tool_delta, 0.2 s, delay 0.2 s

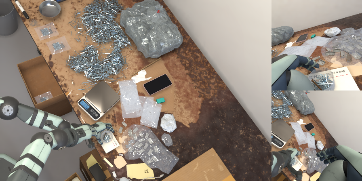R -19 1251 345, 0 100 0, 85 0 53, 81, tips 13 -10 103, 18 89 104, 3 89 105, -11 90 102. L 93 1501 418, 47 84 -28, -61 7 -79, 65, tips 12 -1 105, 20 -79 106, 5 -79 105, -8 -34 50. Camera 2278, 14 90 40, 99 -15 0

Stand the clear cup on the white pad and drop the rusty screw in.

R500500500500500500500 L503500496500500500503t500502500i500499500m500499500r500501505
